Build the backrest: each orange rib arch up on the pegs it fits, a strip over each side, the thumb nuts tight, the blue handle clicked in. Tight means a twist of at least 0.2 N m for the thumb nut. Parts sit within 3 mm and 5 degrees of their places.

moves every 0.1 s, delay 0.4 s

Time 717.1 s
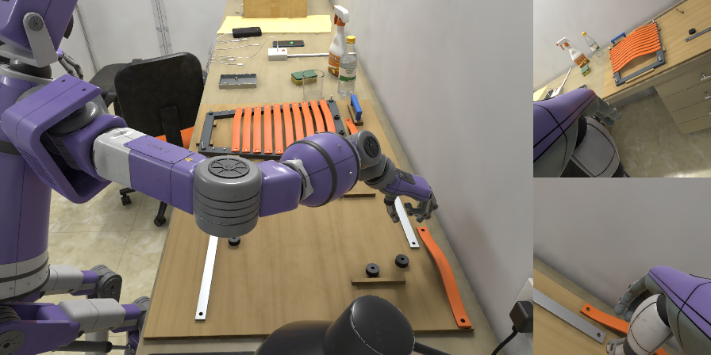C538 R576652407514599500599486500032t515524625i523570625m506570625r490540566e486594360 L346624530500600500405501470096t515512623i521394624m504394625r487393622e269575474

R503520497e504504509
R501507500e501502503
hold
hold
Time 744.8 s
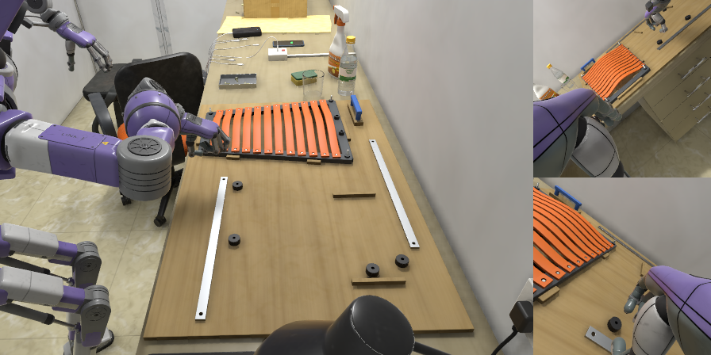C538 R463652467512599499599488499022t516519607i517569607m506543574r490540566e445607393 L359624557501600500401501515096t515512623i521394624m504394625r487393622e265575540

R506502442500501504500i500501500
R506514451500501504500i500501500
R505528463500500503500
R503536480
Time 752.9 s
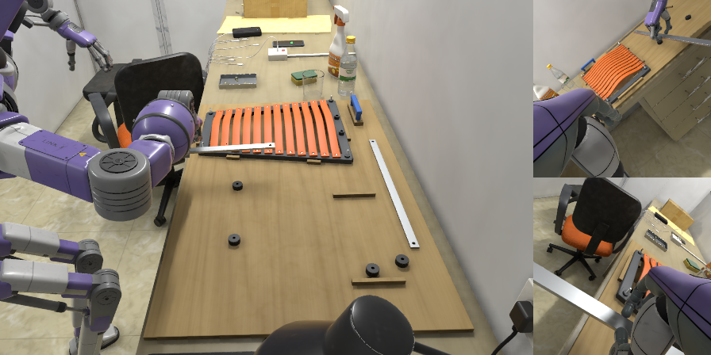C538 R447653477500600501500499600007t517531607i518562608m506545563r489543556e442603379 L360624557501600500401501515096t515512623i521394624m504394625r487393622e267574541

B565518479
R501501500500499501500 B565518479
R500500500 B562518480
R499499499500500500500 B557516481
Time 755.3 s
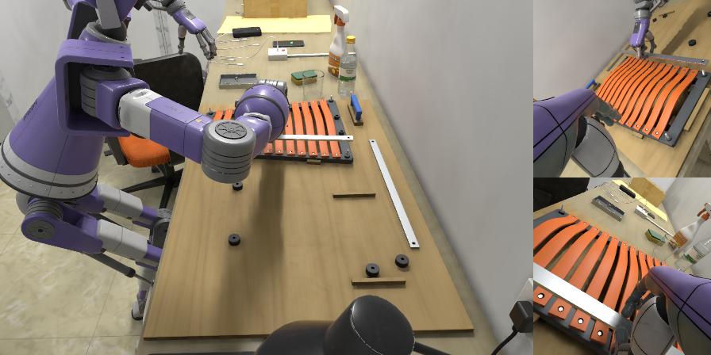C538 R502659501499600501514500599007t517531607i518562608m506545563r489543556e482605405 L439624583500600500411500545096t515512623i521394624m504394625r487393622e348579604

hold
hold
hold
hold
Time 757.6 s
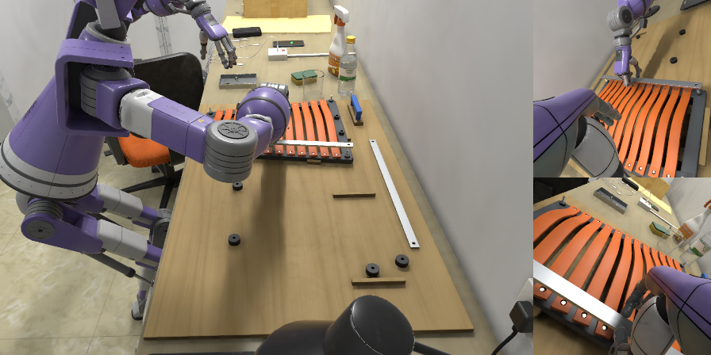C538 R503663500498600496515504599007t517531607i518562608m506545563r489541559e483607407 L458624566500600500426500567096t515512623i521394624m504394625r487393622e378596615

R499501500
R500502500
R500503500
R500503500
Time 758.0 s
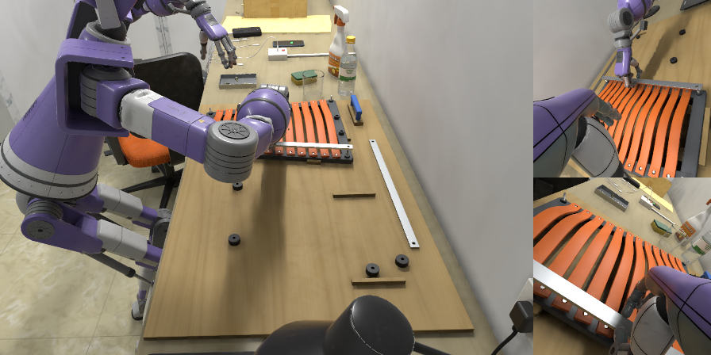C538 R503664500498600495515505599007t517531607i518562608m506545563r489541559e483607407 L458624566500600500426500567096t515512623i521394624m504394625r487393622e378596615

R500503500
R500503500
R500504500
hold
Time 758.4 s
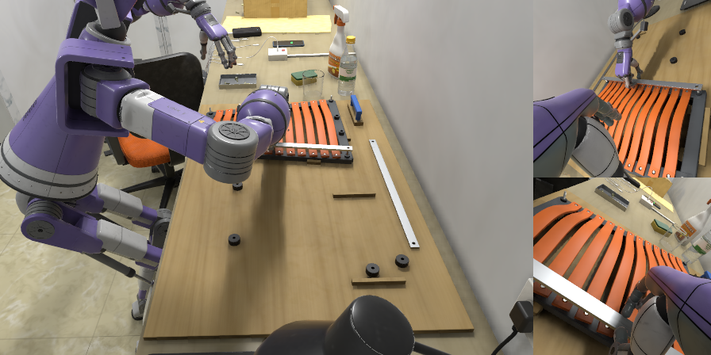C538 R503665500498600495515505599007t517531607i518562608m506545563r489541559e483607408 L458624566500600500426500567096t515512623i521394624m504394625r487393622e378596615

hold
hold
R500502500
R500505500
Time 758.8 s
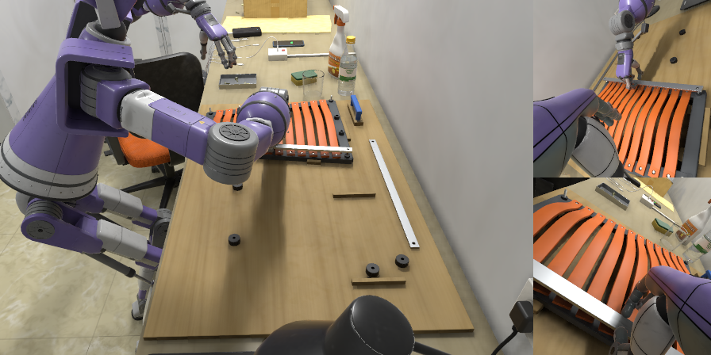C538 R503667500498600495515505599007t517531607i518562608m506545563r489541559e483608408 L458624566500600500426500567096t515512623i521394624m504394625r487393622e378596615

R500507500
R500506500
hold
hold
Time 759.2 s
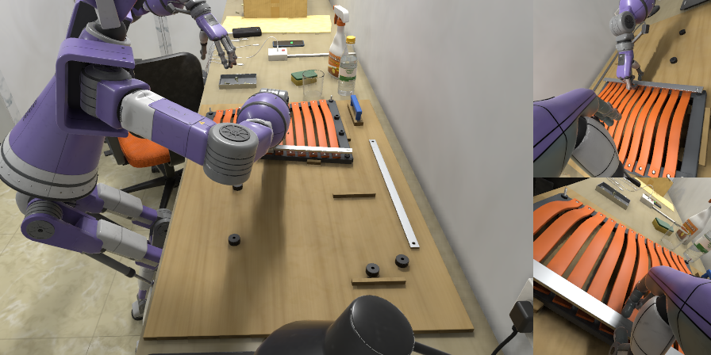C538 R503668500498600495515505599007t517531607i518562608m506545563r489541559e483608408 L458624566500600500426500567096t515512623i521394624m504394625r487393622e378596615

hold
R500500500t500505498i501495498r500499501 L488500510500496500500
Rt499500500i500499500r500500501 L475500521501491500500
Rt500499500i500501500r500501500 L466499528501487500500e440463482
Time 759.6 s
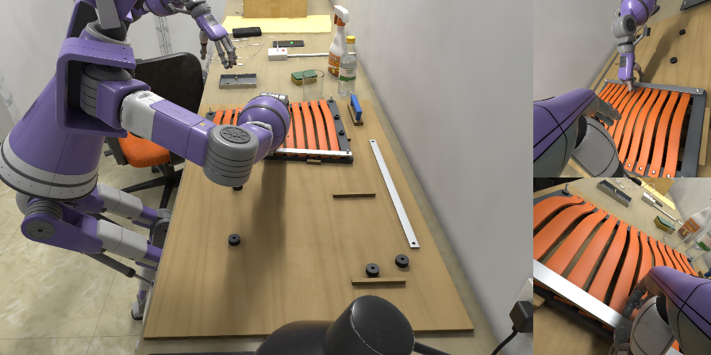C538 R503670500498600495515505599007t517531607i518562608m506545563r489541559e483610408 L458624566500600500426500567096t515512623i521394624m504394625r487393622e378596615

Rt500498500i500502500r500501499 L464500530500486500500e440463474
Rt501497501i500503500 L463500531500485500500e442468468
R500499500t500497500i499503500 L462500531500485500500
R500497500t500494501i499507500m500499504r500499503 L464500529500486500500
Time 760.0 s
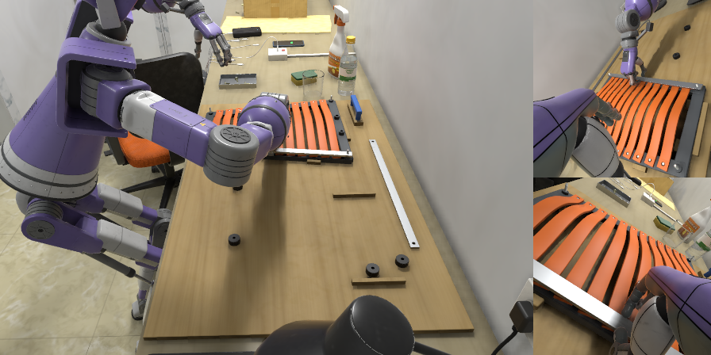C538 R503670500498600495515505599007t517531607i518562609m506545563r489540560e483610408 L451624572500600500421500561096t515512623i521394624m504394625r487393622e368590614

R500492500t499496500i499505499m500500506r501499505 L467500528500487501500
R500477500t500498499m500500506r501500505 L471500525500488501500
R502463499500501500500t500500499m500500506r500500504e502482496 L477500520500491501500
R511461495501506500500m500499505e500480493 L487500511500495500500
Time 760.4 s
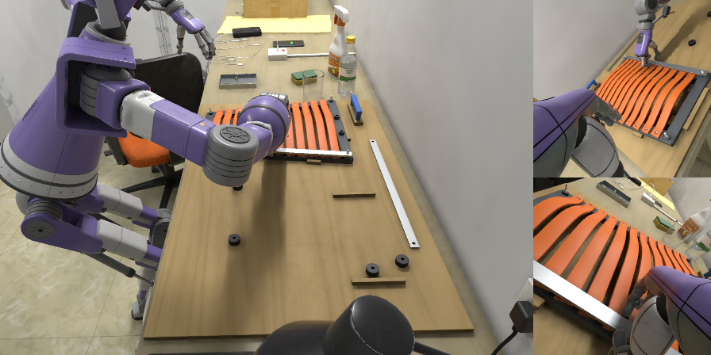C538 R502670500498600495515505599012t517527607i517565609m506545563r489541559e483610408 L436624584501600500410501543096t515512623i521394624m504394625r487393622e344577601

R522467490501511500500
R531480486500516500500m500500502r500500501
R535493484500518500500
R538499484500519500500 L500500500
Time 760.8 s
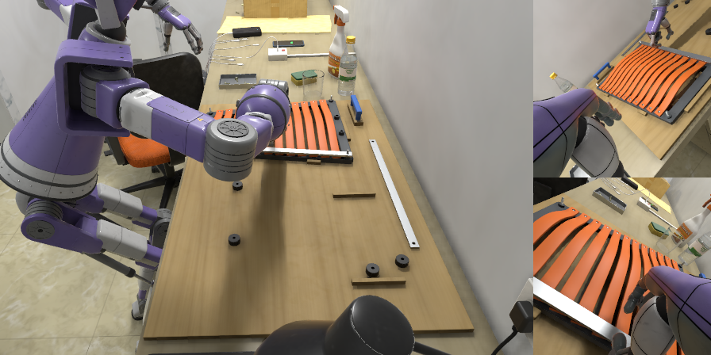C538 R503659500498600496516504599017t517524607i517570608m506544571r490540565e483606407 L426624594500600500404500529096t515512623i521394624m504394625r487393622e332573590

R538501483500519500500
R536501484500519499500
R537500483500519499500
R536500484500519499500
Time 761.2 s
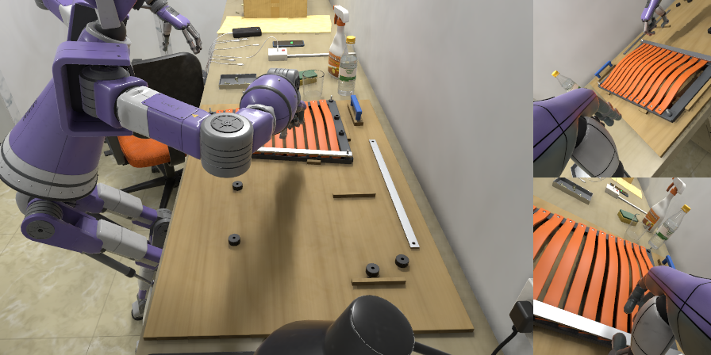C538 R516652494497600497538504592017t517524607i517570608m506543574r490540566e482601404 L425624594500600500404500528096t515512623i521394624m504394625r487393622e331573589

R537500484500519499500e503496504
R536500484500519499500
R537500483500519498500
R537500484500519498500
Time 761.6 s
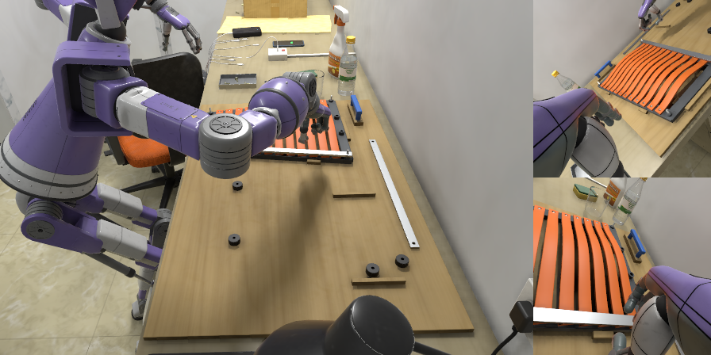C538 R529652488497600498559503581017t517524607i517570608m506544574r490540566e481601403 L425624594500600500404500528096t515512623i521394624m504394625r487393622e331573589

R537500484500519499500
R537500484500519499500
R536500484500519499500
R537500484500519499500
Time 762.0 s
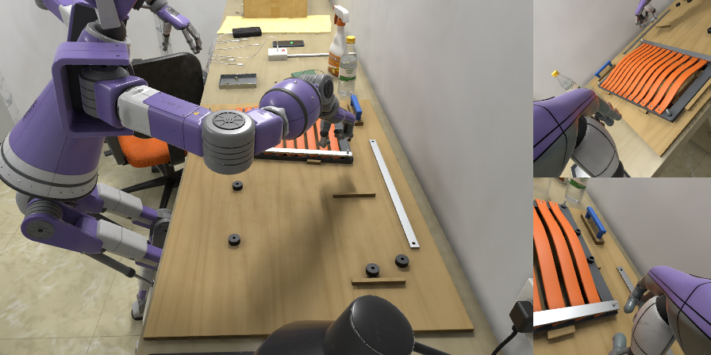C538 R546652480498600499580502559017t517524607i517570608m506544574r490540566e483600405 L425624594500600500404500528096t515512623i521394624m504394625r487393622e331573589

R536500484500519499500
R537501484499519498500e509497522
R536503484499519498500
R531516487499516498500
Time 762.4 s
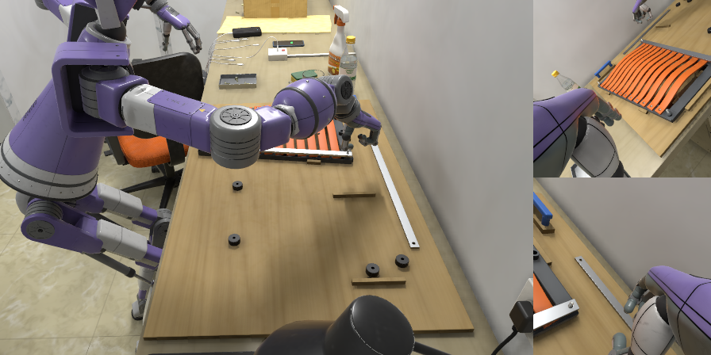C538 R561652473498600500594502535017t517524607i517570608m506544574r490540566e486601410 L425624594500600500404500528096t515512623i521394624m504394625r487393622e331573589

R523530490500512499500
R513536495500507499500
R505533498
R500521500
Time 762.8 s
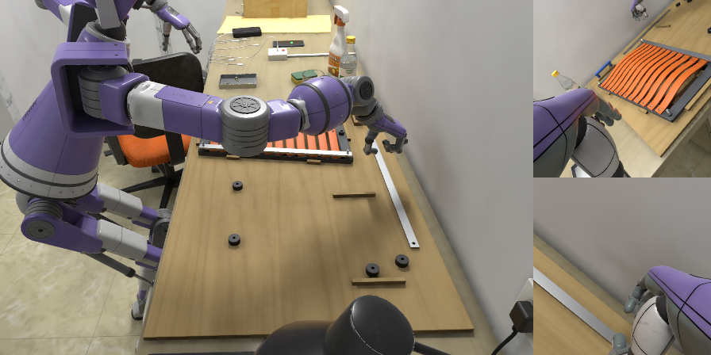C538 R576653466499600500600501509017t517524607i517570608m506544574r490540566e489600420 L425624594500600500404500528096t515512623i521394624m504394625r487393622e331573589

R500508500
hold
hold
R500511499
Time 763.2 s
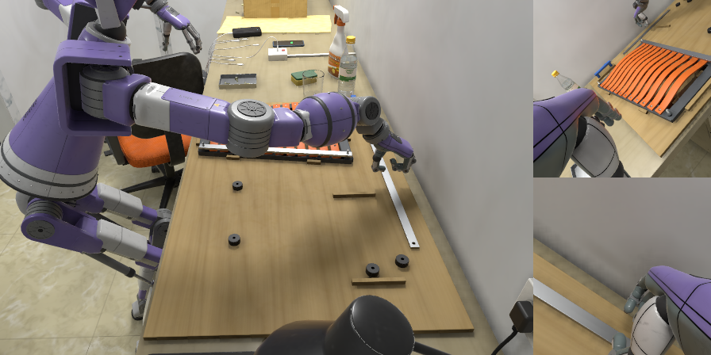C538 R580666464500600500600500501017t517524607i517570608m506544574r490540566e491606427 L425624594500600500404500528096t515512623i521394624m504394625r487393622e331573589

R500521498
R500524498
R501517499499500500500
R500510499
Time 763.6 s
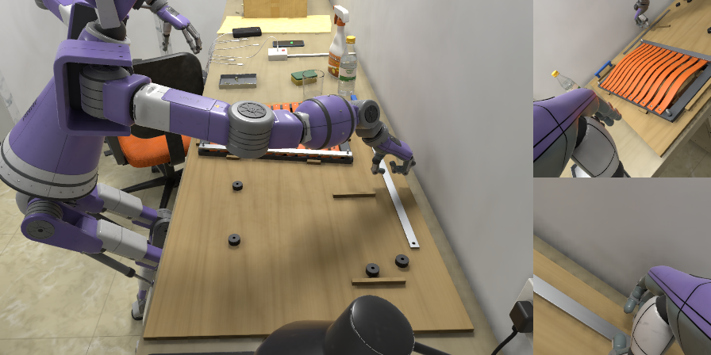C538 R581667464500600500600500501017t517524607i517570608m506544574r490540566e491607428 L425624594500600500404500528096t515512623i521394624m504394625r487393622e331573589

R500504500
hold
hold
R500500500t500503500i500497500
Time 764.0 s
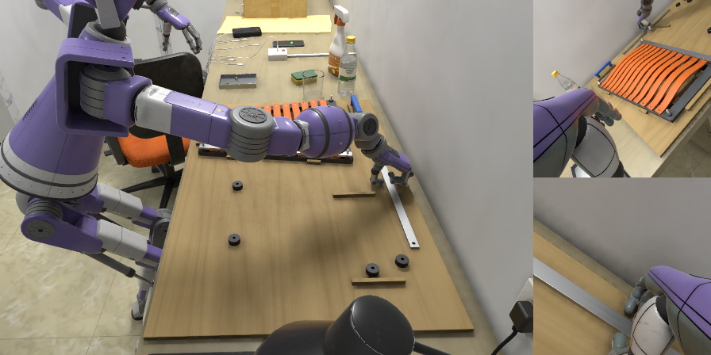C538 R581675464500600499600500501017t517524607i517570608m506544574r490540566e490611430 L425624594500600500404500528096t515512623i521394624m504394625r487393622e331573589

Rt500505500i500495500
hold
Ri500495500
Ri500495500
Rt500502500i500495500
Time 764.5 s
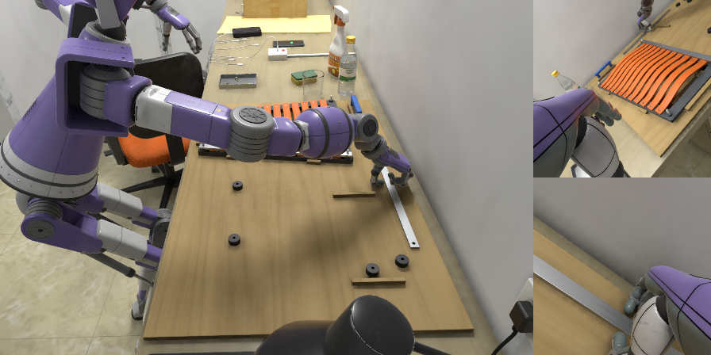C538 R581676464500600499600500501015t517526607i517568608m506544574r490540566e490612430 L425624594500600500404500528096t515512623i521394624m504394625r487393622e331573589

Rt500503500i500501500
Rt500501500i500499500
Rt501501498i501496498m500500499r500500499
Rt501504497i502492497m500500497r500500497
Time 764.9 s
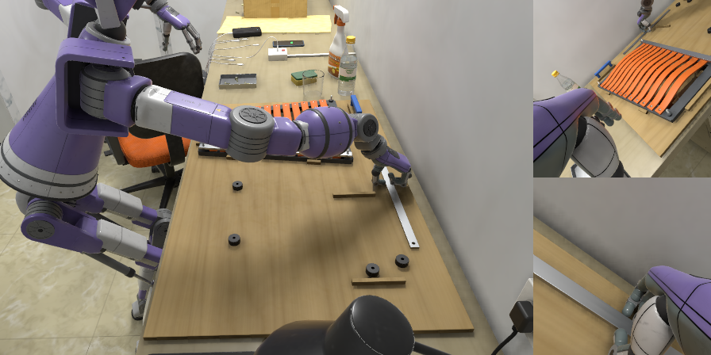C538 R581676464500600499600500501009t517529607i518563608m506543574r490540566e490612430 L425624594500600500404500528096t515512623i521394624m504394625r487393622e331573589

R500500500t501507496i502491495
Ri501492496m500500497r500500497
Rt500508497i501491496m500500497r500500497
Rm500500497
Rm500500497r500501497 L499500501500499500500
R500497500 L495500508500494501500
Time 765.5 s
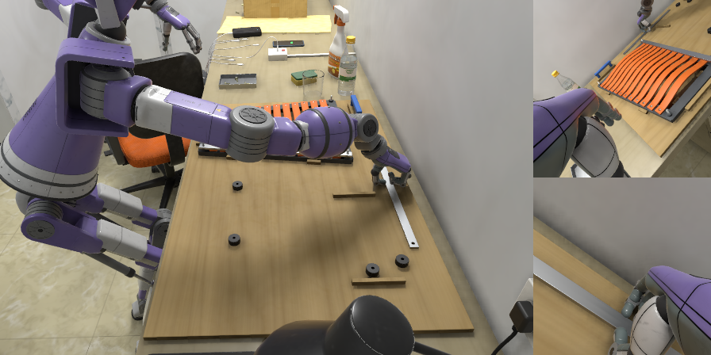C538 R581676463500600499600500501007t518530606i519561608m506544572r490540564e490612430 L425624594500600500404500528096t515512623i521394624m504394625r487393622e331573589

R500494500m500500497r500501497 L490500515500489501500
R500490500 L487500519500487500500
R500486500m500500497r500501498e502490496 L486500519500486500500
R501472500 L486500519501486500500
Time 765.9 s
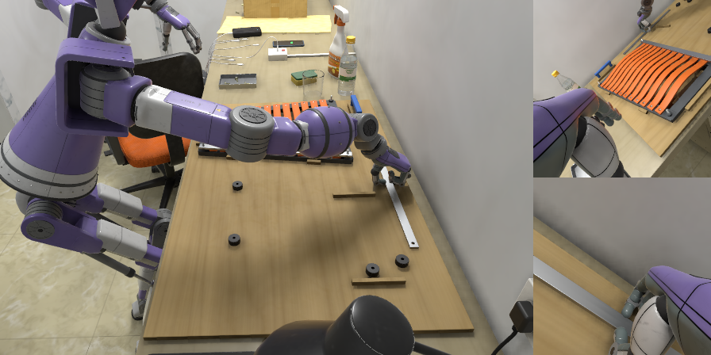C538 R581676464500600499600500501007t518531607i518561608m506544568r490540561e490612430 L425624594500600500404500528096t515512623i521394624m504394625r487393622e330573589

R500459501 L488500517501487500500
R498455504501499500500m500501499r500501499 L492500511500492500500
R494462508500496501500
R490477513500494501500
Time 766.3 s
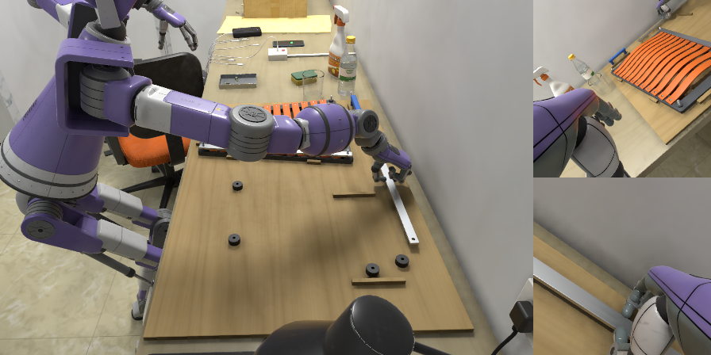C538 R581672464500600499600500501007t518531607i518561608m506544565r490542557e491610429 L420624601500600500401500511096t515512623i521394624m504394625r487393622e327570584

R487488518500492500500
R483496522500489500500
R479499527500487500500e499499495
R475500532500485501500e499498496
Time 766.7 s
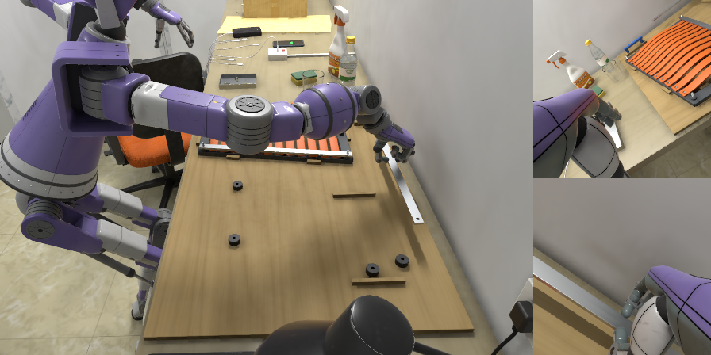C538 R580656465500600500600500503007t518531607i518561608m506544563r490543556e491602425 L417624606500600500400500499096t515512623i521394624m504394625r487393622e325569580

R473499536500483501500e499499498
R470500539500482501500e500501501
R468500542501481500500e501501503
R467500544501480500500e502502507
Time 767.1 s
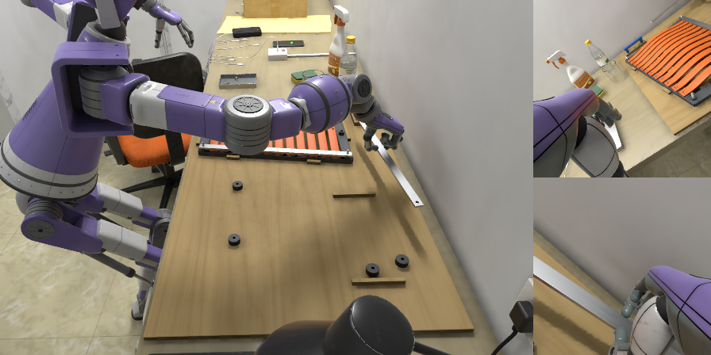C538 R574653472500600500599500515007t518531607i518561608m506545563r490543556e490602423 L417624606500600500400500499096t515512623i521394624m504394625r487393622e325569580

R468499543500480500500e503502511
R467499543500480501500e503502513
R467500542500480501500e503502514
R468499542501480500500e504501517
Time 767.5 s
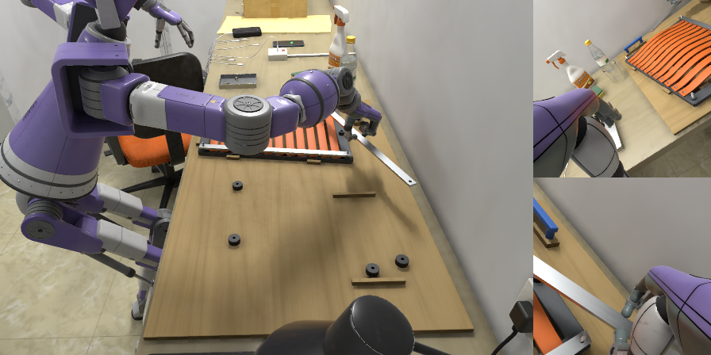C538 R561653490500600499591500541007t518531607i518561608m506545563r490543556e490602423 L417624606500600500400500499096t515512623i521394624m504394625r487393622e325569580

R468500543501480500500
R467499544500480500500
R467500544500480501500
R468499542500480501500
